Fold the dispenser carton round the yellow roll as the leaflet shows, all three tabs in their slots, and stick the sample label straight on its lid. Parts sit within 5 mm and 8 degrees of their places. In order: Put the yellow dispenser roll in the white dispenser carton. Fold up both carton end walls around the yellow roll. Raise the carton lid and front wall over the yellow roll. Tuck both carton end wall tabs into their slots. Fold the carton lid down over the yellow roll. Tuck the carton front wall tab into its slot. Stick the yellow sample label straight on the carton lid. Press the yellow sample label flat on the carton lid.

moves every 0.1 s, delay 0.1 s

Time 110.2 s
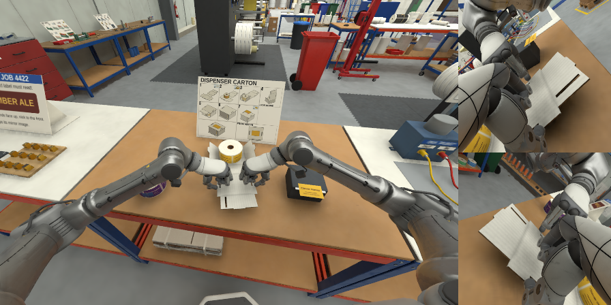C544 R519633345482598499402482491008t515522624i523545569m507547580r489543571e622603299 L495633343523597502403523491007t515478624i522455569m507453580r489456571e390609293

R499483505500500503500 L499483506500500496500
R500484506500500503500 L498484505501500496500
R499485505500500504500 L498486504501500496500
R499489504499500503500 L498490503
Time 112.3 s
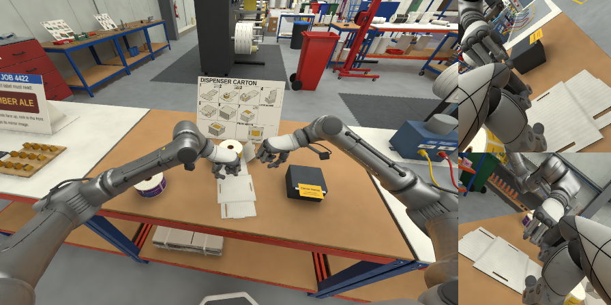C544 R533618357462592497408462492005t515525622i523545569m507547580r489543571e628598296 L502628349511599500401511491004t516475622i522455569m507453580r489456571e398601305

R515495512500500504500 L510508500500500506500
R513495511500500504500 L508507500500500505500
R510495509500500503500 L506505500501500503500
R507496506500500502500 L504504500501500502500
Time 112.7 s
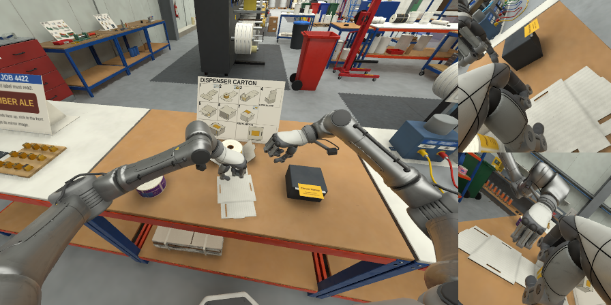C544 R539616362455589497411455492005t515525622i523545569m507547580r489543571e628598296 L506632350503600500400503491004t516475622i522455569m507453580r489456571e405600309

R503497503
hold
L499499498500500500500
R499499498500500500500
Lt500499503i500502503m498505500r499503501
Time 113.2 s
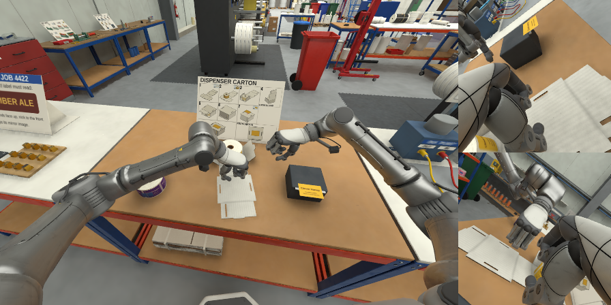C544 R541616364454589497411454492005t515525622i523545569m507547580r489543571e627598296 L507633350501600500400501491004t516475622i522455569m507453580r489456571e406600310

Lt500499504i500501504m498500505r498499506
R499499499 Lt500499504i500499506m498498507r498499507
Lt499502504i501499506m500498507r498499507
Lt499503504i501499506m500497507r499498507
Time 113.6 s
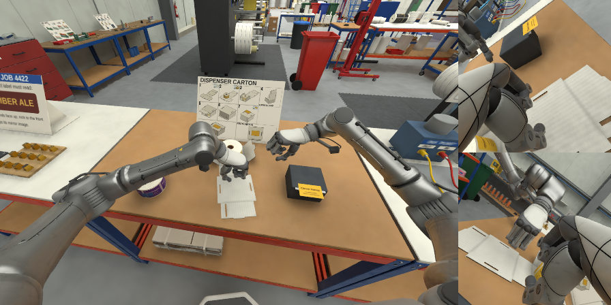C544 R541616364454589497412454492005t515525622i523545569m507547580r489543571e627598296 L507633350501600500400501491003t515474626i522455574m505453586r487456577e406600310

Lt499504504i501499506m501497507r500498507
Lt499503503i500498506m500496507r500497507
Lt500501501i500498507m500496507r501497507
Lt498509500i500498506m500495507r500496507
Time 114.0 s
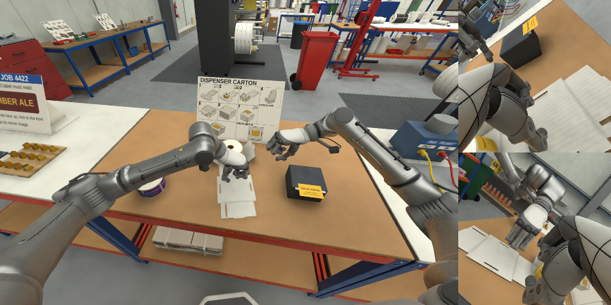C544 R541616364454589497411454492005t515525622i523545569m507547580r489543571e627598296 L507633350501600500400501491011t514479631i523454582m505450594r487454586e406600310

Lt498511500i500497506m500495507r500496507
Lt498511500i500497506m500495507r500496507
Lt499509500i501496507m500494507r501495506
Lt499506500i501496506m501494506r501495506
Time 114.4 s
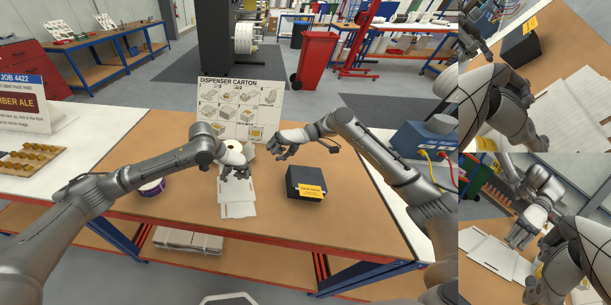C544 R541616364454589497411454492005t515525622i523545569m507547580r489543571e627598296 L507633350501600500400501491026t512490631i523451590m505444603r487449595e406600310

Li500496506m500493506r501494506
Lt500503500i500495506m500493506r500494506
Lt500502501i500495506m500493506r500494506
Lt500501501i501497505m500495505r500493506
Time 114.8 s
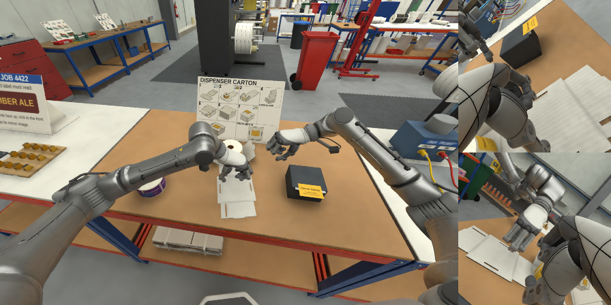C544 R541616364454589497411454492005t515525622i523545569m507547580r489543571e627598296 L507633350501600500400501491039t511495631i524445598m506435612r488442602e406600310

Li500498504m500496504r500494505
Lt500501501i500499504m500498504r500495504
Lt500500501i500499504m500498504r500497504
Lt501496501i500499503m500498503
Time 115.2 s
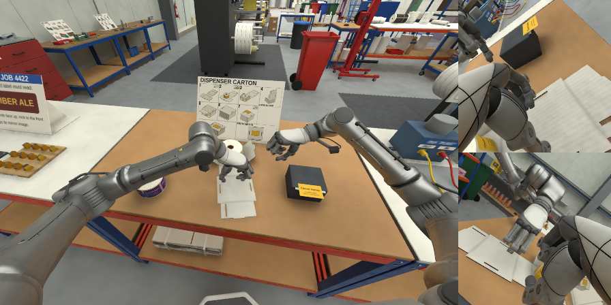C544 R541616364454589497411454492005t515525622i523545569m507547580r489543571e627598296 L507633350501600500400501491044t511496633i524442604m506430617r488435609e406600310

Lt501492501i500499503m500498503r500499503
Lt502489500i500499503m500498503r500498503
Li499499503m500498503r500498503
Lt501495500i500499503m500498503r500498503
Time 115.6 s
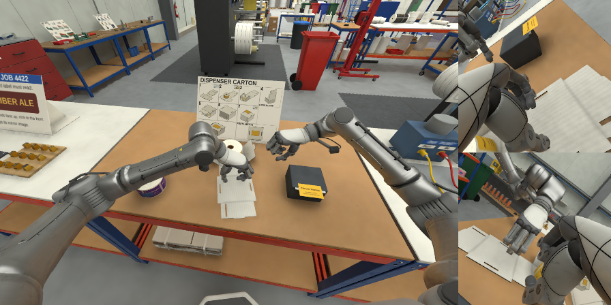C544 R541616364454589497411454492005t515525622i523545569m507547580r489543571e627598296 L507633350501600500400501491036t512487634i524441608m506428621r488433613e406600310

Li500499503m500498503r500498503
Li500499503m500498503r500498503
Li500499503m500498503r500498503
Li500499503m500498503r500498503
Li500499503m500497503r500498503
Li500499503m500497503r500498503
Li500499503m501497503r500498503
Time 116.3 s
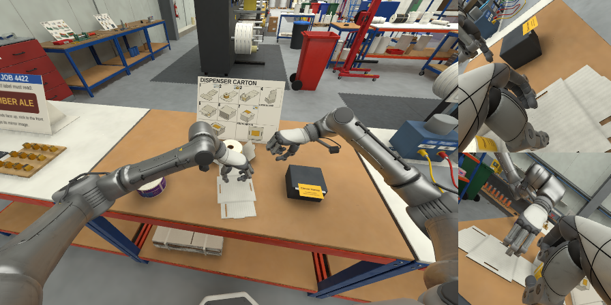C544 R541616364454589497411454492005t515525622i523545569m507547580r489543571e627598296 L507633350501600500400501491037t513484634i524439615m506422629r488428620e406600310

Li500498503m501497503r500498503
Li500498503m500497503r501497503
Li500498503m500497503r501497503
Li500498503m500497502r500497503
Li500498503m500497502r500497502
Li500498503m500497502r500496502
Li500498503r500496502
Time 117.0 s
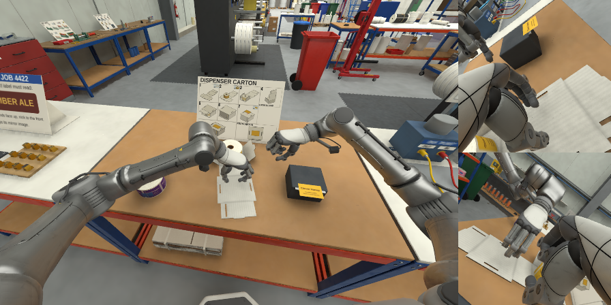C544 R541616364454589497411454492005t515525622i523545569m507547580r489543571e627598296 L507633350501600500400501491042t513484634i524435621m506416634r488423626e406600310

Li500498503r500497502
Li500497503r500497502
Li500497503r500497502
Li500497503r500497502
Li500497502r500497502
Li500497502
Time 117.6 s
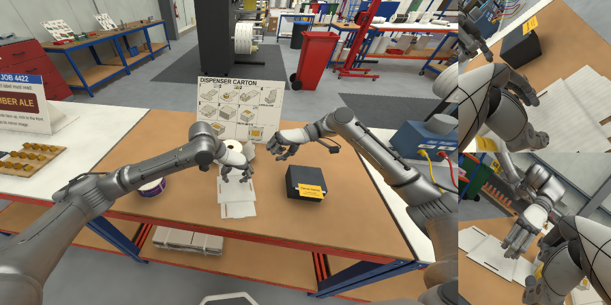C544 R541616364454589497411454492005t515525622i523545569m507547580r489543571e627598296 L507633350501600500400501491046t513484634i524429628m506414636r489415630e406600310

Li500497502
Li500497502
Li501497502
Li501497502
Li500497502
Li500497502
Li500497502
Li500497502
L499500499i500496502
L499504499i500496501
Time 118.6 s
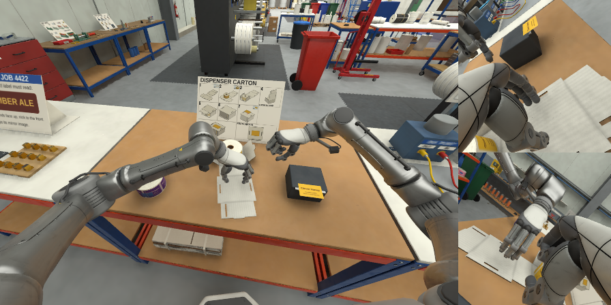C544 R541616364454589497411454492005t515525622i523545569m507547580r489543571e627598296 L507633350501600500400501491051t513484634i524420634m506414636r489414631e406600310

L500508499i501496501
L500509499
L499509499
L499508499
